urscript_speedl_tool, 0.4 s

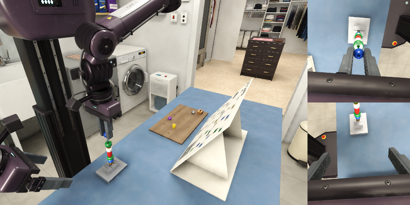R -250 349 298, 39 74 55, 81 0 -58, 110. L -150 342 439, 0 100 1, -81 -1 59, 19. Base. Camera 510, 0 47 88, 100 0 0

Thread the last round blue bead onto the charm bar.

speedl(in_tool([0.000, 0.000, 0.000, 0.00, 0.00, 0.00]), a=5) # right
rq_move(0) # right
speedl(in_tool([-0.002, -0.001, 0.016, 0.00, 0.00, 0.00]), a=5) # left
rq_move(217) # left
set_base([0.000, 0.000, 0.000])
